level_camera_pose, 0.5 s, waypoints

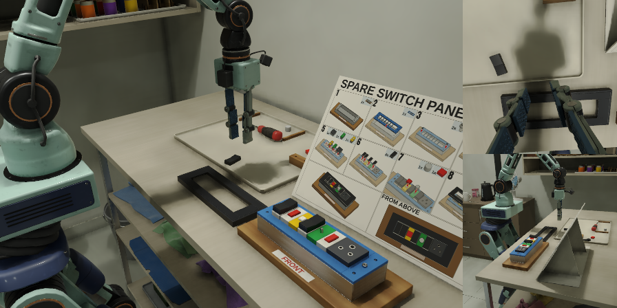R -1 414 976, 0 100 -1, 71 -1 -71, 35. Base. Camera 545, -2 44 90, 100 6 0
R500604494500600499571499429035 B500500500

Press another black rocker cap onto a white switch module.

R493614516500600501575500434035
